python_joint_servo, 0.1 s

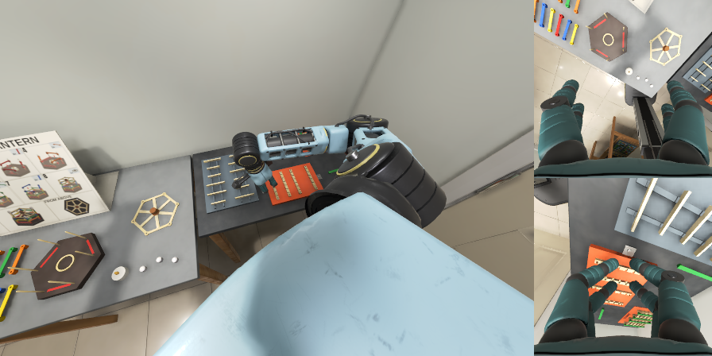R joints 25 62 -48 127 52 -104 63, 340 -295 879, -5 -25 -97, 98 -18 -1, 13, tips 19 -13 131, 19 16 132, -19 17 132, -19 -16 132. L joints 98 40 -70 76 -90 115 -53, 533 249 1180, 0 0 -100, 0 -100 0, 112, tips 19 66 131, 19 -66 131, -19 -66 131, -19 66 131. Torso joints 743. Base. Head -47 57. Camera 102 -52 1430, 38 -40 -84, -73 -69 0
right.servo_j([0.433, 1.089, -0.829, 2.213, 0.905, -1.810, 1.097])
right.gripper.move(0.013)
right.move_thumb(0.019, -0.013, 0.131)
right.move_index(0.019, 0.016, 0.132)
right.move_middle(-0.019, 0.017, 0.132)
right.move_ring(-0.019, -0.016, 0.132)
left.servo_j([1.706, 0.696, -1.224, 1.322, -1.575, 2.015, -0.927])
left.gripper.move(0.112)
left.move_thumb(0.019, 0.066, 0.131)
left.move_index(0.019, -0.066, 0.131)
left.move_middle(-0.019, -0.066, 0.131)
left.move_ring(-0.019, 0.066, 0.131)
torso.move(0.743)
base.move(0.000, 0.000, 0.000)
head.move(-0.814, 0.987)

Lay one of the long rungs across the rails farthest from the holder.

right.servo_j([0.594, 0.827, -0.943, 1.997, 0.908, -1.961, 1.427])
right.gripper.move(0.007)
right.move_thumb(0.019, -0.011, 0.131)
right.move_index(0.019, 0.011, 0.132)
right.move_middle(-0.019, 0.011, 0.132)
right.move_ring(-0.019, -0.011, 0.132)
left.servo_j([1.704, 0.697, -1.224, 1.324, -1.574, 2.014, -0.927])
head.move(-0.813, 0.987)
